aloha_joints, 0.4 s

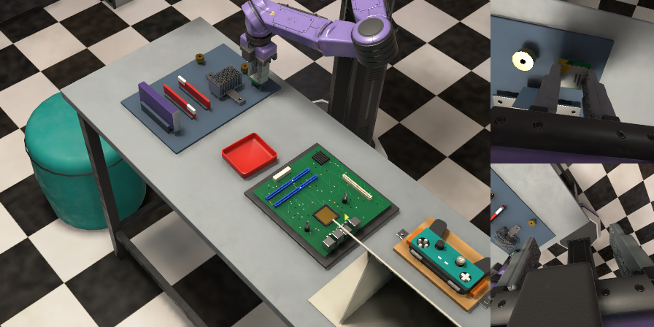R joints 146 -5 31 68 16 -97 60, 544 -41 333, 0 0 -100, 0 -100 0, 94. L joints 90 82 70 140 -77 -93 114, 328 263 48, 0 0 -100, -44 90 0, 31. Torso joints 780. Base. Camera 733 1596 1325, -17 -62 -76, -96 27 0
[1.575, 1.429, 1.228, 2.444, -1.352, -1.618, 1.981, 0.33, 2.542, -0.083, 0.544, 1.178, 0.272, -1.686, 1.052, 1.00, 0.780, 0.000, 0.000, 0.000]

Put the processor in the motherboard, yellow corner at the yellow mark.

[1.621, 1.443, 1.250, 2.460, -1.274, -1.675, 1.996, 0.27, 2.541, -0.083, 0.544, 1.178, 0.272, -1.686, 1.052, 1.00, 0.780, 0.000, 0.000, 0.000]
